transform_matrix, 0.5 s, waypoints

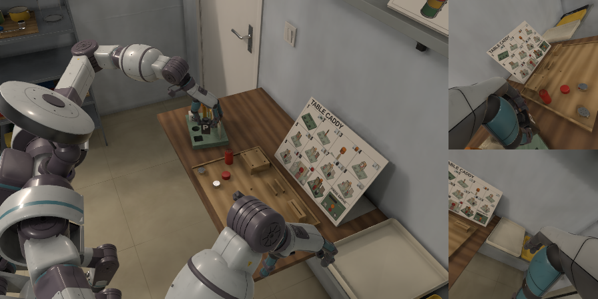R 675 -497 337, 0 0 -100, 100 0 0, 119, tips 21 -14 152, 30 130 154, 6 130 155. L 663 304 156, 0 0 -100, -93 38 0, 33, tips 22 -29 153, 33 -82 154, 9 -83 155. Camera 386 -908 1122, 21 71 -67, 96 -28 0
right matrix: 0.000 1.000 0.000 0.675 1.000 0.000 0.001 -0.497 0.001 0.000 -1.000 0.337; gripper: 0.119; thumb: 0.021 -0.014 0.152; index: 0.030 0.130 0.154; middle: 0.006 0.130 0.155
left matrix: -0.379 -0.925 -0.002 0.663 -0.925 0.379 -0.005 0.304 0.005 0.000 -1.000 0.156; gripper: 0.033; thumb: 0.022 -0.029 0.153; index: 0.033 -0.082 0.154; middle: 0.009 -0.083 0.155

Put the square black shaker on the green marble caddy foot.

right matrix: 0.001 1.000 -0.001 0.675 1.000 -0.001 0.000 -0.497 0.000 -0.001 -1.000 0.337; thumb: 0.021 -0.013 0.152
left matrix: -0.072 -0.997 0.001 0.638 -0.997 0.072 0.000 0.355 0.000 -0.001 -1.000 0.110; gripper: 0.018; thumb: 0.023 -0.047 0.149; index: 0.033 -0.075 0.153; middle: 0.008 -0.074 0.152
